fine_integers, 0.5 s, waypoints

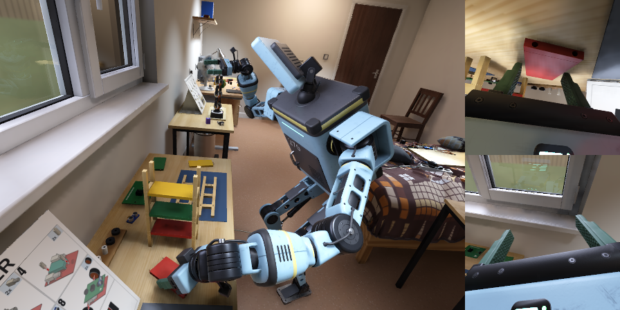R 436 -493 441, 99 -9 -7, -6 -96 28, 110. L 711 354 16, 45 -55 -71, 78 63 1, 70. Base. Camera 749 785 581, -33 -84 -44, -94 32 10
43568,-49252,44132,21203,2067,19528,11000,71124,35437,1573,10344,21597,-4234,7027,0,0,0

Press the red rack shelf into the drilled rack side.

43574,-49249,44125,21202,2068,19532,11000,71119,35443,2173,10344,21598,-4225,4859,12,17,0
